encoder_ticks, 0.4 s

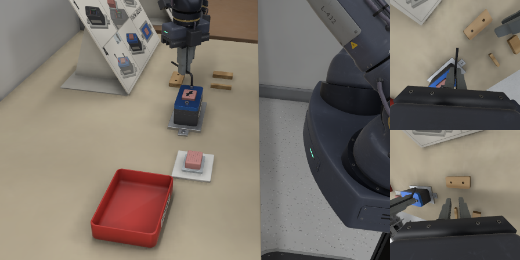R joints 21 35 -1 88 6 58 -24, 487 -299 78, 0 42 -91, 0 -91 -42, 18. L joints -40 65 1 62 -16 67 1, 486 -156 97, 0 -1 -100, -74 -67 1, 4. Torso joints 537. Base. Camera 376 771 521, 6 -84 -54, -99 -12 6
2284,2445,2041,3053,2116,2712,1771,18,1594,2787,2056,2749,1860,2813,2057,4,537,0,0,2048

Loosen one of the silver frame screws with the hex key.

2284,2445,2041,3053,2116,2712,1771,18,1590,2786,2033,2748,1881,2809,2144,0,537,0,0,2048
